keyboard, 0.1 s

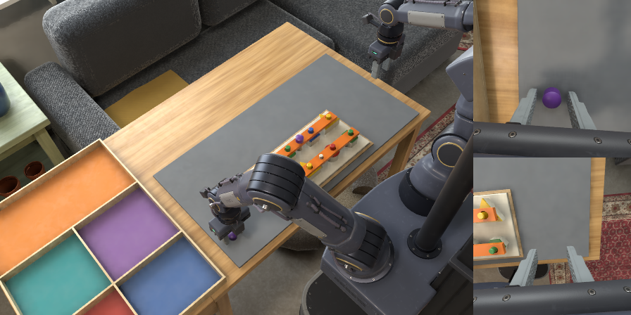R 373 1031 1058, 0 100 0, 75 0 66, 42. L -100 1211 601, 0 100 0, 76 -1 65, 44. Base. Camera 1233, -6 81 59, 100 7 0

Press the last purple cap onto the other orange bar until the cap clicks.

L> x29
